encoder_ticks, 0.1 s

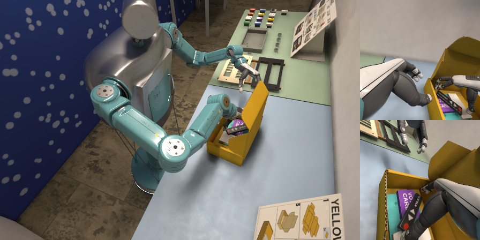R joints 88 21 -91 104 46 -62 55, 514 24 837, 1 1 -100, 81 59 2, 96, tips 15 -20 118, 21 111 122, 4 115 120. L joints 20 34 -1 118 68 -61 44, 517 180 915, 5 -85 -52, -100 -6 0, 50, tips 15 -14 124, 21 -79 126, 4 -79 125. Torso joints 227. Base. Camera 577 -598 1590, -33 57 -75, 91 39 -11
3044,2291,1008,3226,2566,1340,2674,96,15,-20,118,21,111,122,4,115,120,2280,2437,2035,3387,2819,1357,2546,50,15,-14,124,21,-79,126,4,-79,125,227,0,0,2048

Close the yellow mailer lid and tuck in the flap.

3069,2291,1028,3240,2602,1308,2673,96,16,-21,119,21,115,120,4,115,120,2280,2437,2035,3388,2819,1357,2546,49,15,-15,124,21,-79,125,5,-80,125,227,0,0,2048
